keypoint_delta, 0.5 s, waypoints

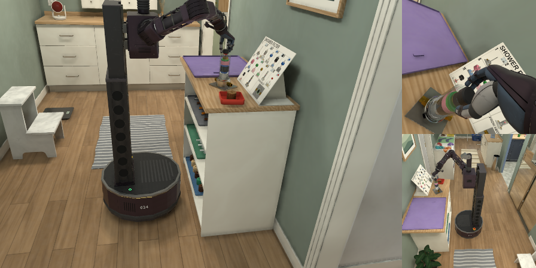R 153 396 1762, 0 100 -1, 77 1 64, 42, tips 13 12 105, 20 67 106, 5 66 105, -8 35 53, -18 33 48. Base. Camera 1463, 2 46 89, 100 -5 0

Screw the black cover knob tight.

R502499498556501483446501518t500504500i500496500m500496500r500499503l500500502 B500500500
